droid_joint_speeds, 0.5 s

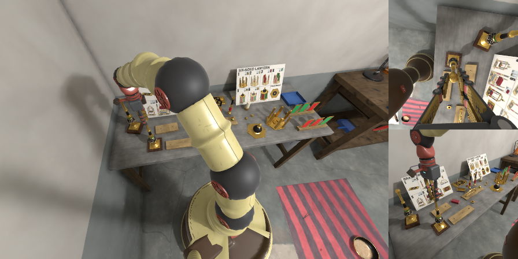R joints -13 15 24 80 0 61 114, 631 137 282, 0 -1 -100, 98 -18 0, 22. Torso joints 255. Camera 41 156 916, 50 -30 -81, -50 -86 0

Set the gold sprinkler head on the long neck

[0.00, 0.00, 0.00, 0.00, 0.00, 0.00, 1.67, 0.74, 0.000]
